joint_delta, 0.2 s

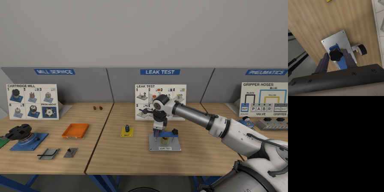R joints 76 99 -87 126 99 -87 153, 618 -80 115, 0 1 -100, 98 -22 0, 43. Torso joints 684. Base. Head 0 34. Camera 258 0 624, 82 0 -57, 0 -100 0

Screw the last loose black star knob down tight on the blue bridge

R500500500500500500500507
